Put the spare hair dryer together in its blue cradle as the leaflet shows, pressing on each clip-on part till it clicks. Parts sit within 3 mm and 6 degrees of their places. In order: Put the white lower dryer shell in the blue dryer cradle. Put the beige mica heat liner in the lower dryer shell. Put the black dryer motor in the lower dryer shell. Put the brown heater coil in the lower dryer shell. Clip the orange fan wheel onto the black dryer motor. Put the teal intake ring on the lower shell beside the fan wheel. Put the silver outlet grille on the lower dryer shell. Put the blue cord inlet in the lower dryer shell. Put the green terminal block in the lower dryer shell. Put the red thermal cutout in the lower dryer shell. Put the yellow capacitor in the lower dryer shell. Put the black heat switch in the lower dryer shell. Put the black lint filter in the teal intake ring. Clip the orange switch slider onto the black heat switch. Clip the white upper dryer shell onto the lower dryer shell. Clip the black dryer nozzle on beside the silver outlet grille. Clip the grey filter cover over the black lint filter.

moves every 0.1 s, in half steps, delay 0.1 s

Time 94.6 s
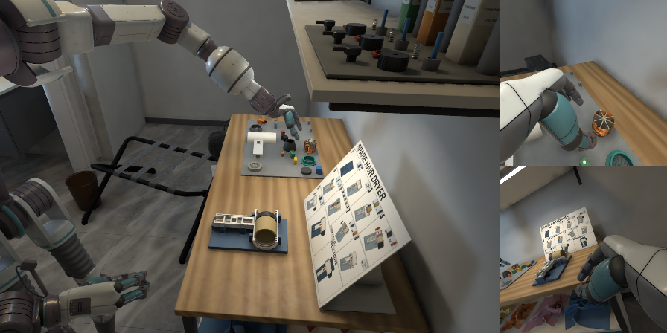C534 R433664368540549577591475469006t522545653i530571655m506571654e285630287 L556658554554583484473499404045t522487653i522397655m509446593e428548553

L547526491
L527528498
L510528499
L502524501
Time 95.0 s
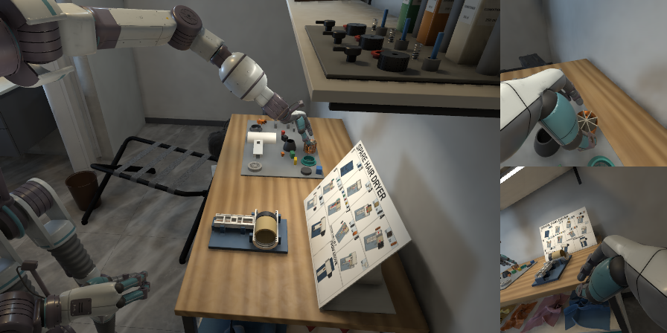C534 R433664368540549577591475469006t522545653i530571655m506571654e285630287 L568663551554583484473499404045t522487653i522397655m509446593e439551545

L500518500
L500512500
hold
hold
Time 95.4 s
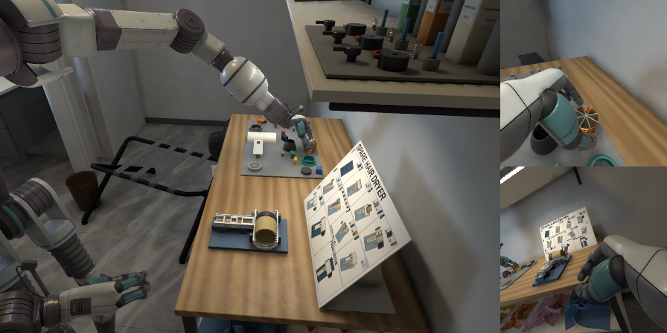C534 R433664368540549577591475469006t522545653i530571655m506571654e285630287 L568667551554583485473500404045t522487653i522397655m509446593e441553543

Lt500498500i500502500
Lt500495500i500505500
hold
Lt500495500i500505500
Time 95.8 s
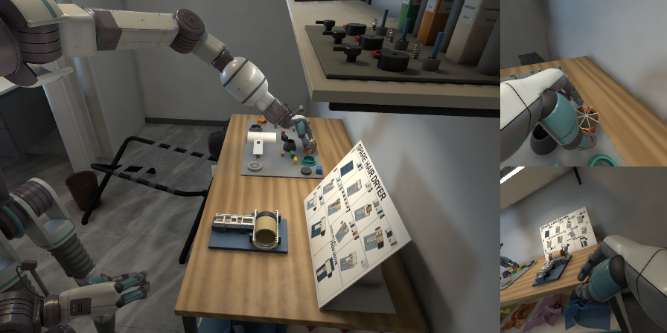C534 R433664368540549577591475469006t522545653i530571655m506571654e285630287 L568667551554583485473500404041t522484653i522400655m509446593e441553543

Lt500496500i500505500
Lt500496500i500505500
Lt499496500i500505500
Lt499496500i500505500
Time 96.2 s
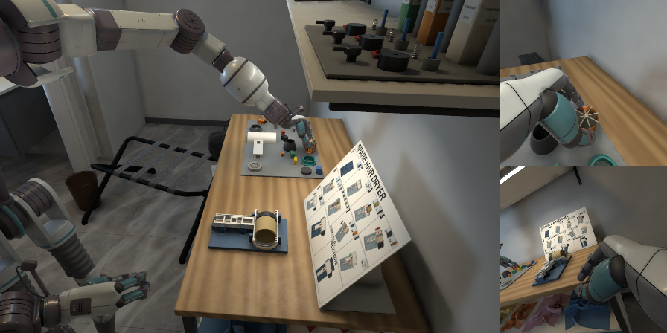C534 R433664368540549577591475469006t522545653i530571655m506571654e285630287 L568667551554583485473500404033t522480653i522406655m509446593e441553543

Lt500501500i500501500
Lt501497499i501504499m500500499
Lt501493499i501507499m500501496
Lt501491499i501508499
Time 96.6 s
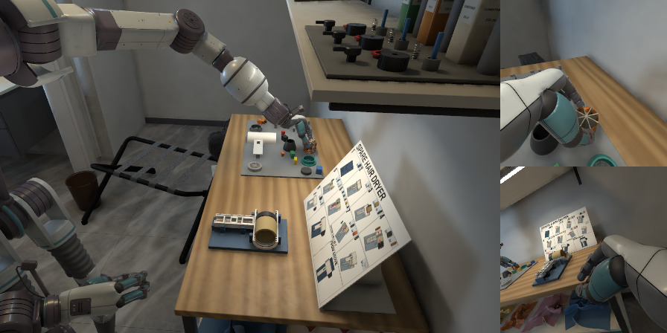C534 R433664368540549577591475469006t522545653i530571655m506571654e285630287 L568667551554583485473500404033t521479653i522407655m509446592e441553543

L500498500m500500496
L500492500t501490499i501509499m500500496
L500484500m500500496
L500476500m500500496
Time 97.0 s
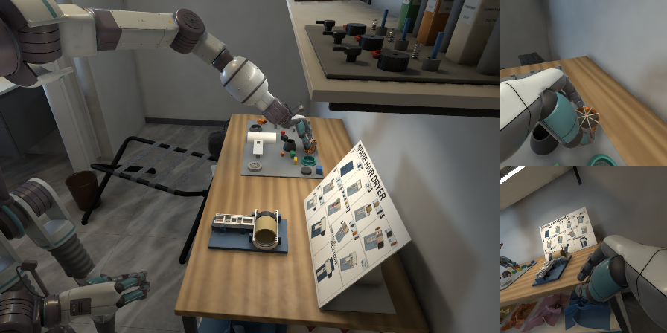C534 R433664368540549577591475469006t522545653i530571655m506571654e285630287 L568667551554583485473500404031t522478653i522408654m509446587e441553544

L500470500
L498468499m500500496
L498470499
L499482502m500500497
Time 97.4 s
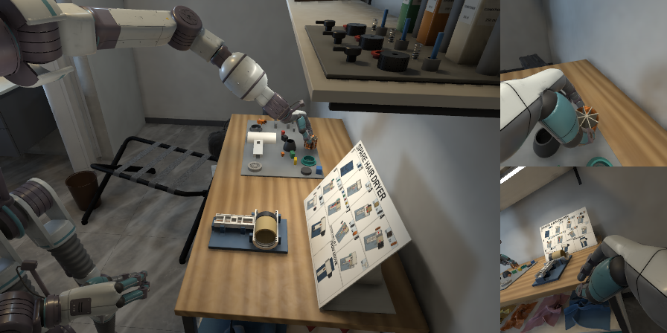C534 R433664368540549577591475469006t522545653i530571655m506571654e285630287 L568660551554583485473500404030t522478653i522408654m509446582e438550547

L500494500m500499498
hold
hold
L498488487501504503500
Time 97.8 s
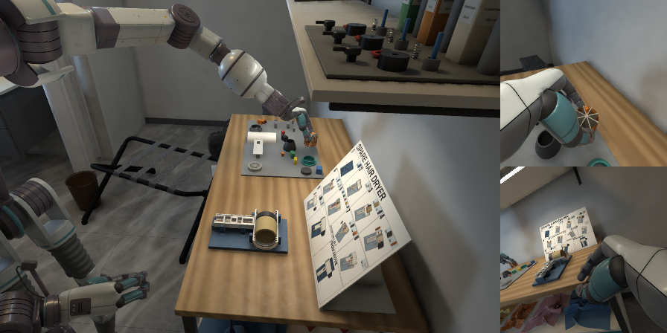C534 R433664368540549577591475469006t522545653i530571655m506571654e285630287 L568659551554583485473500404031t522478653i522408654m509445580e437550547

L494476471502508508500
L489472444503514514500
L484480421504520521500
L484488406506526525500e507484497
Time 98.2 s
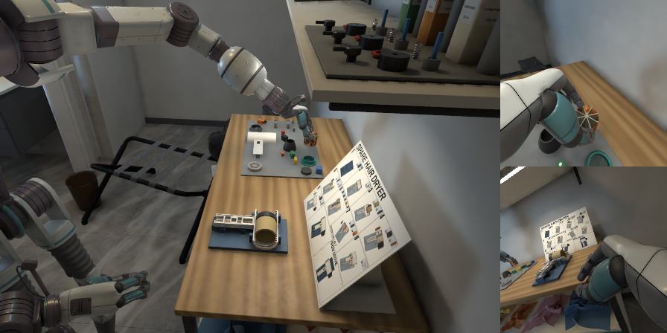C534 R433664368540549577591475469006t522545653i530571655m506571654e285630287 L566654543547587483466499406031t522478653i522408654m509445579e436547549

L484492402507528527500e515484490
L483494399507528527500e520488486
L483496396507528527500e526492480
L483498396510528527500e532492475
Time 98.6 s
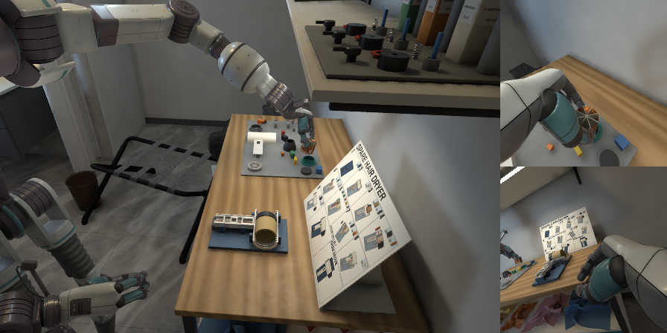C534 R433664368540549577591475469006t522545653i530571655m506571654e285630287 L561653522526595480449496414031t522478653i522408654m509445579e439545546

L484496395510528527500
L483496392512528526500
L484496390512526526500
L485494389515526525500e554488449
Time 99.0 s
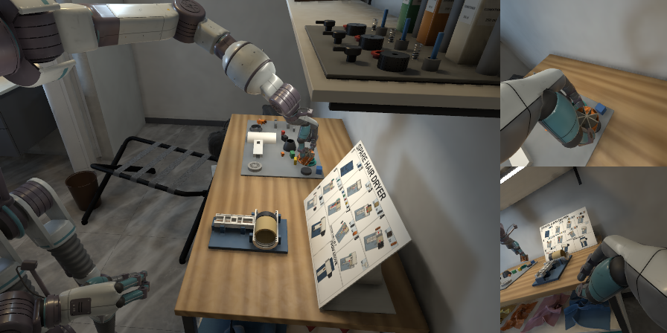C534 R433664368540549577591475469006t522545653i530571655m506571654e285630287 L557652500505599486433492426031t522478653i522408654m509445579e448544539

L486492387516526524500e559486440
L486490387518528520500e557488436
L484488386520526521500e558488430
L483488385521526520500e561488422
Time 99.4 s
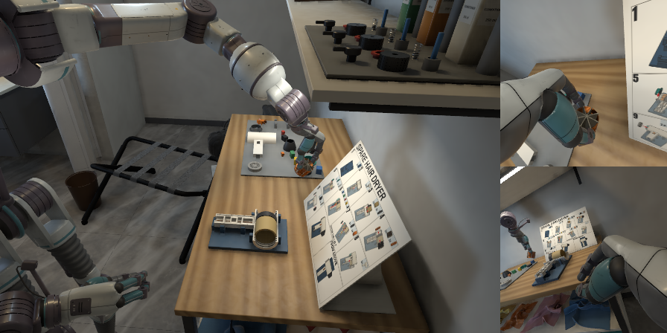C534 R433664368540549577591474469006t522545653i530571655m506571654e285630287 L553651477487599499422489439031t522478653i522408654m509445579e460541526

L481492384522526518500e560490415
L483484385524526514500
L480486385527526514500
L475492387528524512500
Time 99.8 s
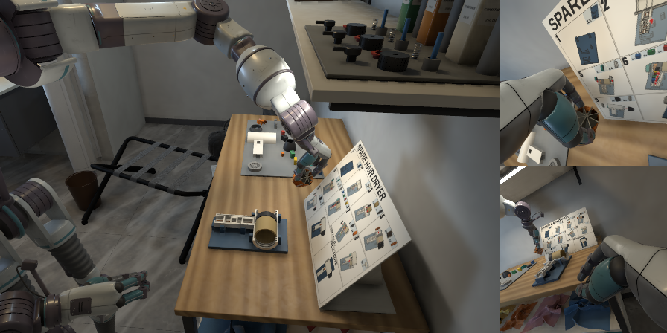C534 R433664368540549577591474469006t522545653i530571655m506571654e285630287 L549648457478596516414489451031t522478653i522408654m509445579e469539513

L475490387527524509500
L471492389528526508500
L465494391529526506500e537490387
L459498394529524506500
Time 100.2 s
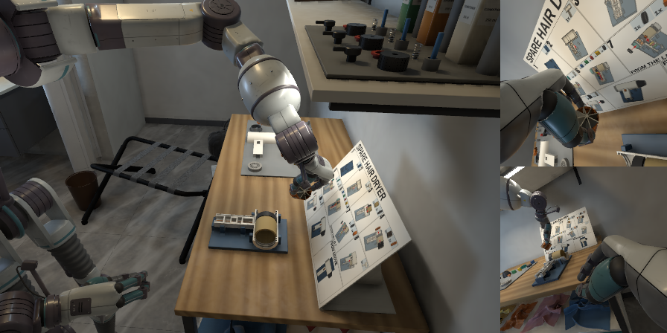C534 R433664368540549577591475469006t522545653i530571655m506571654e285630287 L543646434477589539407491465031t522478653i522408654m509445579e479538491

L452500397528524503500
L446508400529526501500
L441512404529526499500
L437518406529524499500
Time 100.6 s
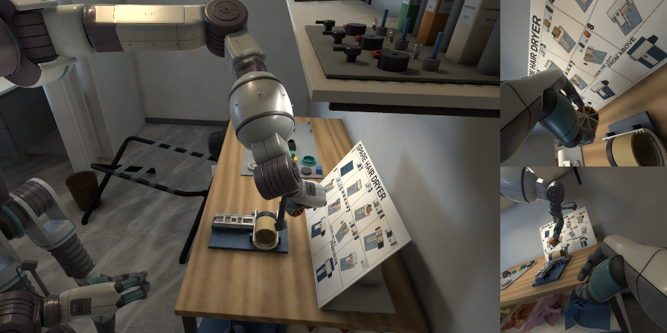C534 R433664368540549577591475469006t522545653i530571655m506571654e285630287 L534646413485578561402495482031t522478653i522408654m509445579e484538467

L434524412530524497500
L432538419528524496500
L434550435525522497500
L455558466517516499500
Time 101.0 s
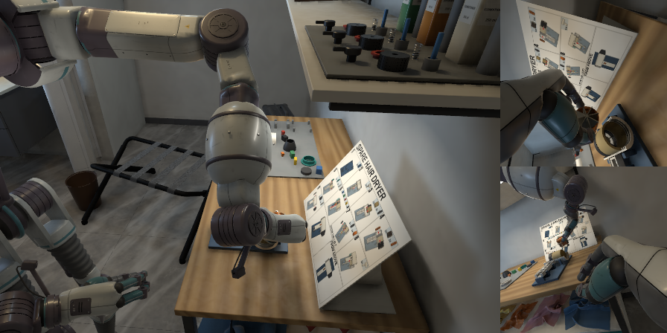C534 R433664368540549577591475469006t522545653i530571655m506571654e285630287 L521650395499564577400499499031t522478653i522408654m509445579e485542443

L478558494510508499500
L494548510503504499500
L499538513
L501518510
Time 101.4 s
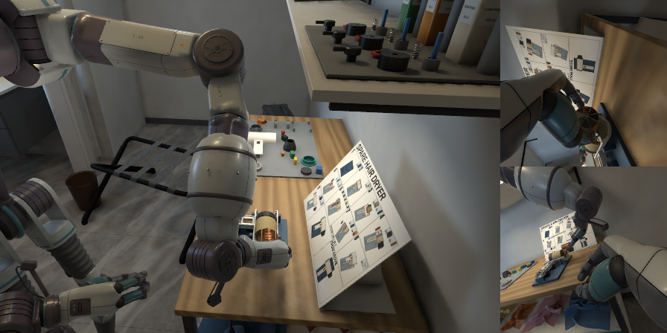C534 R433664368540549577591475469006t522545653i530571655m506571654e285630287 L515662392506556582400500507031t522478653i522408654m509445579e483551433

L499506502
hold
hold
L497510505
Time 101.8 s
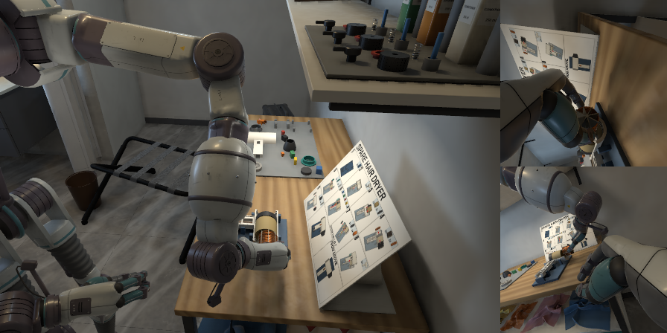C534 R433664368540549577591475469006t522545653i530571655m506571654e285630287 L515664393506557582400500507031t522478653i522408654m509445579e483552433

L493518508503500499500
L492520509
L494512506
L498504503
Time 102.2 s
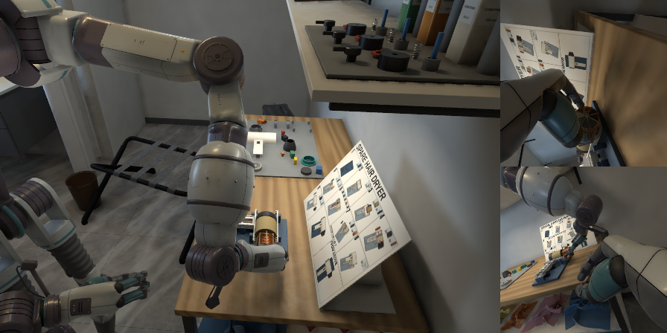C534 R433664368540549577592475469006t522545653i530571655m506571654e285630287 L513667394506556583400500507031t522478653i522408654m509445579e483554433

hold
hold
L500502500503502499500
L499502502505502499500
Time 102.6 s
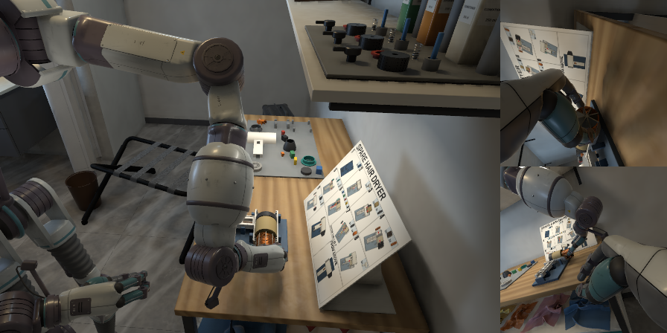C534 R433664368540549577591475469006t522545653i530571655m506571654e285630287 L513668394506556583400500507031t522478653i522408654m509445579e483555432

L497502501504500500500
L500500500
L501500503
L500500507
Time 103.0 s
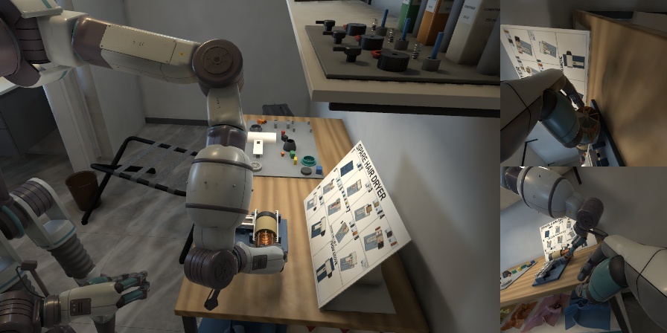C534 R433664368540549577591475469006t522545653i530571655m506571654e285630287 L513668395507554584400500508031t522478653i522408654m509445579e483555432

L501500510
L501498510
hold
hold
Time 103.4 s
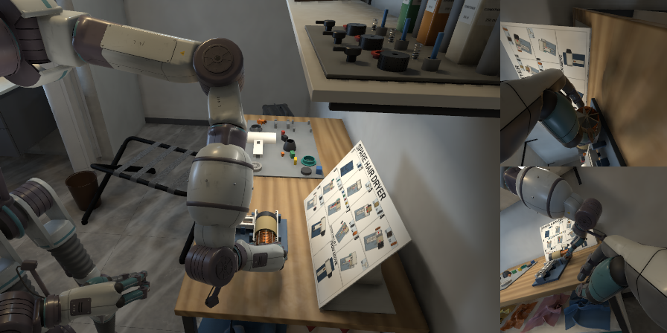C534 R433664368540549577591475469006t522545653i530571655m506571654e285630287 L513668396507554584400500508031t522478653i522408654m509445579e483555433

hold
L501500505
L502500513
L501500517
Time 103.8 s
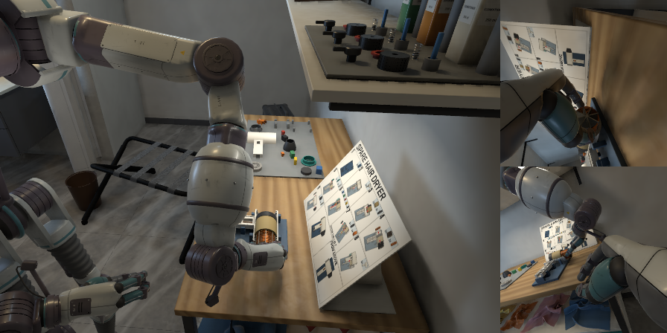C534 R433664368540549577591475469006t522545653i530571655m506571654e285630287 L513668397507554584400500508031t522478653i522408654m509445579e483554433

L501500514
hold
hold
L500500500
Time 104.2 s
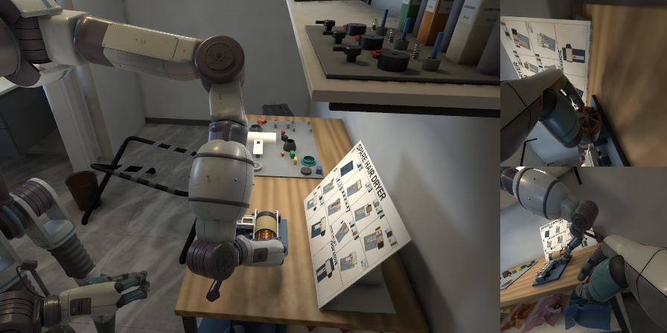C534 R433664368540549577591475469006t522545653i530571655m506571654e285630287 L513668400507554584400500508031t522478653i522408654m509445579e483554436

hold
Lt500493499i501507499m500499499
Lt500498500i500502500m500500499
Lt500501500i500499500m500501500
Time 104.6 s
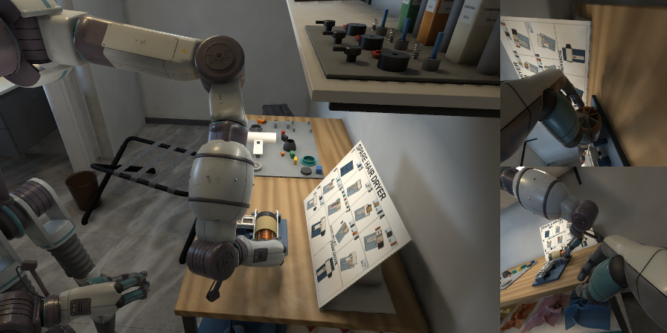C534 R433664368540549577591475469006t522545653i530571655m506571654e285630287 L513668400507554584400500508031t522478653i522408654m509445579e483554435

Lm500501501
Lt500501500i500499500
Lt500501500i500499500
Lt500503500i500497500
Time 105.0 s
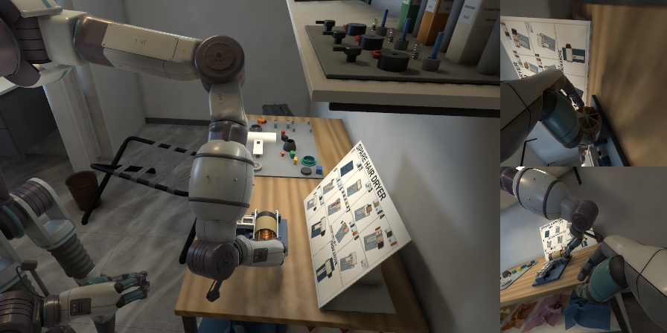C534 R433664368540549577591475469006t522545653i530571655m506571654e285630287 L513668400507554584400500508033t522479653i522406655m509445580e483554436

Lt500506500i500493500m500500504
Lt500507500i500492500m500500507
Lt500505500m500500507
Lm500500508
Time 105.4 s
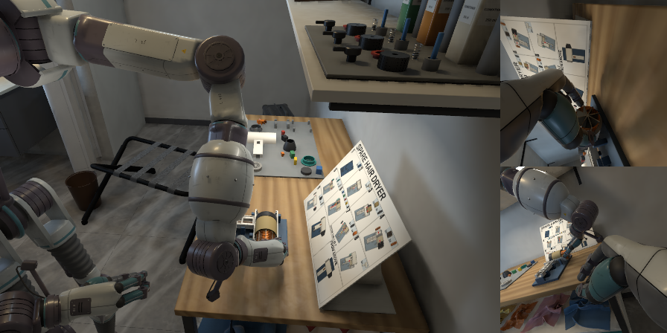C534 R433664368540549577591475469006t522545653i530571655m506571654e285630287 L513668400507554584400500508043t522485653i522399655m509446585e483554436

Lm500500506
Lm500500505
hold
hold
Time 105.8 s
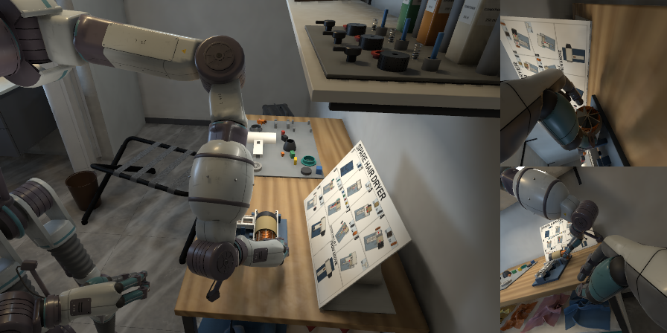C534 R433664368540549577591475469006t522545653i530571655m506571654e285630287 L513668400507554584400500508045t522487653i522397655m509446592e483554436

hold
L499500497
L499500490
L498502480
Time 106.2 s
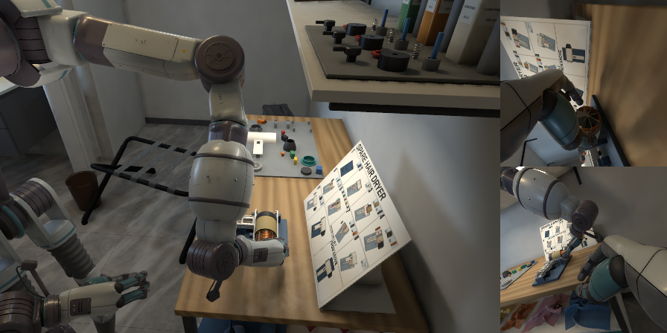C534 R433664368540549577591475469006t522545653i530571655m506571654e285630287 L513668400507554584400500508045t522487653i522397655m509446593e483554435

L499502474
L498502473
L499500483
hold
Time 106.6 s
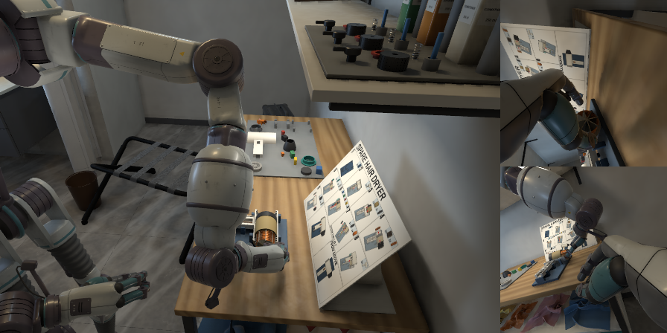C534 R433664368540549577591475469006t522545653i530571655m506571654e285630287 L513668395507553584400500508045t522487653i522397655m509446593e483555432

hold
Lt500496500i500504500
Lt500493500i500507500
L500500500t500490500i500510500
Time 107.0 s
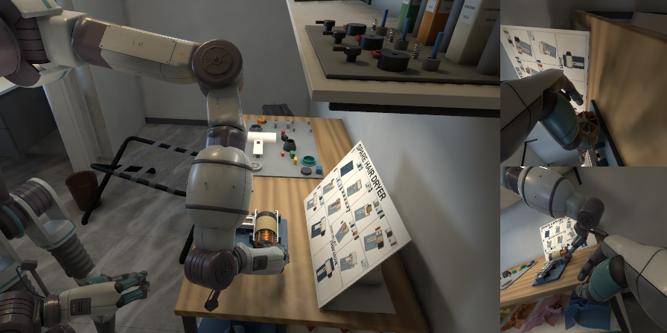C534 R433664368540549577591475469006t522545653i530571655m506571654e285630287 L513668394507554584400500508042t522485653i522399655m509446593e483555431

Lt499489500i500511500
Lt500490500i501511500
Lt500491500i501511500
Lt500491500i501511500
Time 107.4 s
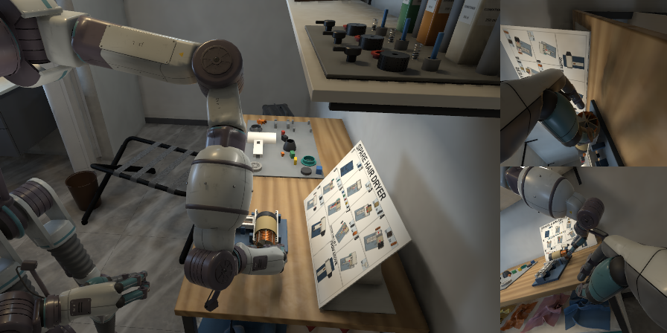C534 R433664368540549577591475469006t522545653i530571655m506571654e285630287 L513668394507554584400500508026t521474653i522411655m509446593e483555431

Lt500490500i501511500
Lt500490500i501511500
Lt500489500i501505500
Lt500496500i501505500
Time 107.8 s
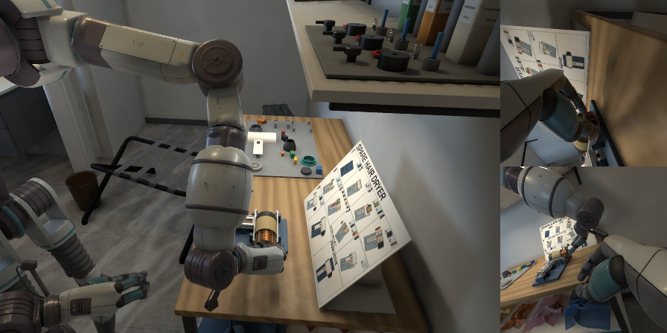C534 R433664368540549577591475469006t522545653i530571655m506571654e285630287 L513668394507554584400500508008t522463653i524424655m509446593e483555431

Lt500496500
Lt500498499
Lt500494498i500505498m500500498
L500500504t500498500i499500500m500500501
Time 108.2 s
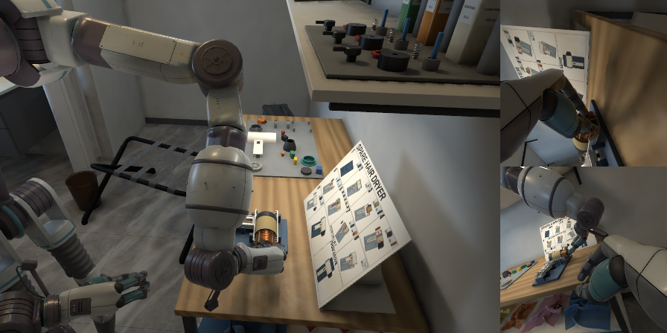C534 R433664368540549577591475469006t522545653i530571655m506571654e285630287 L513668394507554584400500508000t522457653i525429655m509446593e483555431

L501500510t500498500i500502500m500500499
L501500517t500496499i501505499m500500497
L501500522t500501500i500499500m500500501
L503500523m500500502
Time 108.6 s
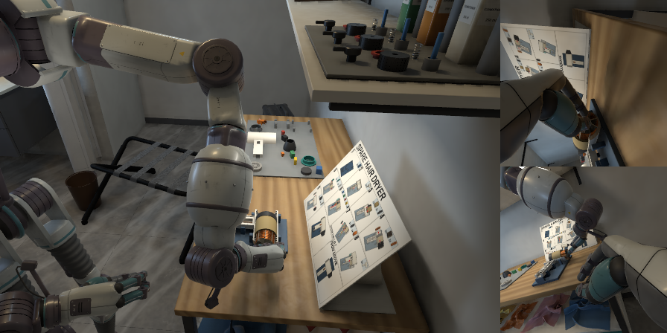C534 R433664368540549577591475469006t522545653i530571655m506571654e285630287 L513668397507554584400500508000t522452652i525433654m509446590e483554433

L503500523
L500500519t500501501
L501500517
L503500511
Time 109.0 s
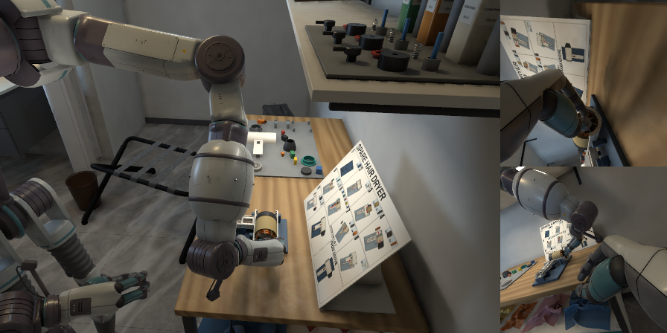C534 R433664368540549577591475469006t522545653i530571655m506571654e285630287 L513668401507554584400500508000t521455653i524429655m509446593e484554437

hold
hold
L500500504
L500500507
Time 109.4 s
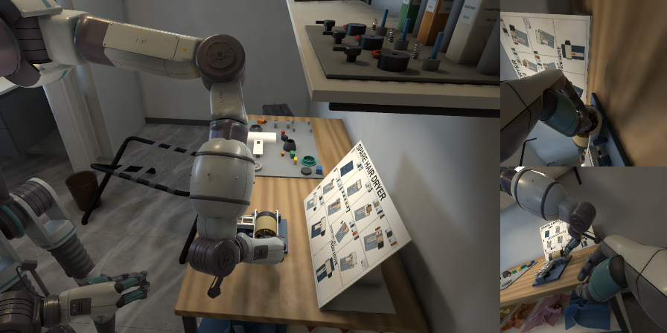C534 R433664368540549577591475469006t522545653i530571655m506571654e285630287 L514668402507554584400500508000t521455653i524429655m509446593e484553437

L501500510
L500502507
hold
hold
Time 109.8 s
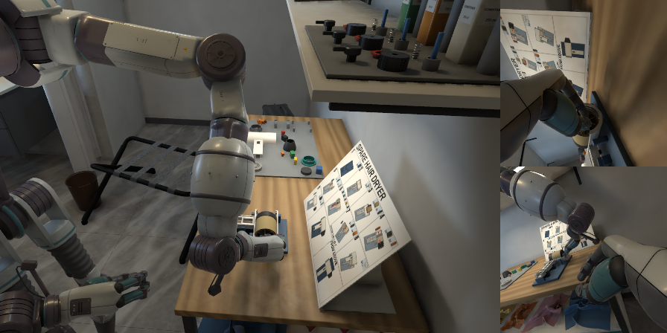C534 R433664368540549577591475469006t522545653i530571655m506571654e285630287 L514668404507554584400500508000t522455653i524429655m509446593e484553438

hold
L499488486
L498474473t500502500i500498500
L496452472495494501500t500505500i499494500
